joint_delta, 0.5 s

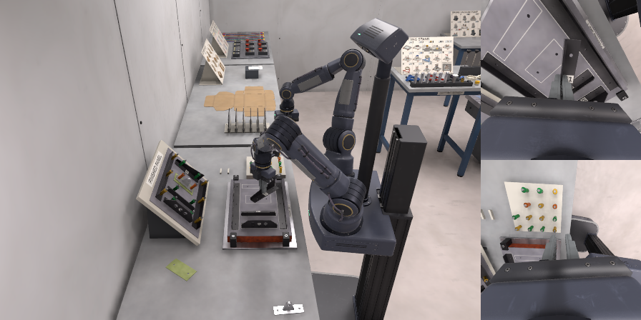R joints -36 -7 -55 120 -29 61 70, 300 -365 1072, 0 0 -100, -97 -26 0, 17. L joints -17 46 24 106 -42 54 -61, 378 -21 977, -1 0 -100, -76 65 1, 2. Torso joints 590. Base. Camera 255 1279 1966, 14 -83 -54, -99 -15 -3

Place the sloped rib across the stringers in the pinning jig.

L430666571272456614201498 B500500500
